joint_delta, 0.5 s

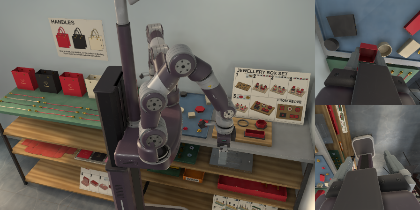R joints -15 4 22 124 0 31 15, 328 -117 251, 0 0 -100, 0 -100 0, 94. L joints 108 57 -1 105 -1 18 -118, -67 577 80, -1 1 -100, -18 -98 0, 44. Torso joints 781. Base. Camera 246 -1033 1122, -15 81 -57, 99 15 -6

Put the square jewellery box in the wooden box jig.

R500500500500501500499500 L362419553626505405638495
